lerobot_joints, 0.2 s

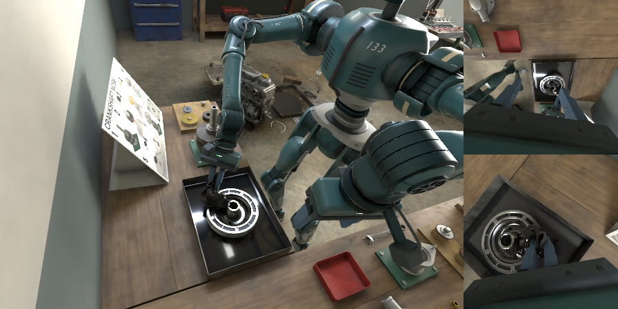R joints 90 6 -122 71 -96 35 34, 580 39 95, 37 31 -88, 64 -77 0, 12. L joints 109 48 -103 64 -68 98 82, 536 347 333, -9 -19 -98, 91 -42 0, 76. Torso joints 457. Base. Camera 819 443 699, -42 -58 -70, -86 49 11
{"right_j1.pos": 90.3, "right_j2.pos": 6.4, "right_j3.pos": -121.6, "right_j4.pos": 70.9, "right_j5.pos": -96.2, "right_j6.pos": 34.7, "right_j7.pos": 34.1, "right_grip.pos": 11, "left_j1.pos": 108.7, "left_j2.pos": 48.2, "left_j3.pos": -102.6, "left_j4.pos": 64.5, "left_j5.pos": -67.5, "left_j6.pos": 98.3, "left_j7.pos": 82.1, "left_grip.pos": 69, "t1.pos": 456.6, "forward.pos": 0.0, "left.pos": 0.0, "turn_left.pos": 0.0}

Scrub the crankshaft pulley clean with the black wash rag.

{"right_j1.pos": 89.0, "right_j2.pos": 5.8, "right_j3.pos": -117.8, "right_j4.pos": 61.1, "right_j5.pos": -83.0, "right_j6.pos": 45.7, "right_j7.pos": 17.1, "right_grip.pos": 7, "left_j1.pos": 108.6, "left_j2.pos": 48.1, "left_j3.pos": -102.6, "left_j4.pos": 64.2, "left_j5.pos": -67.5, "left_j6.pos": 98.4, "left_j7.pos": 81.9, "left_grip.pos": 69, "t1.pos": 456.6, "forward.pos": -0.1, "left.pos": 0.0, "turn_left.pos": 0.0}
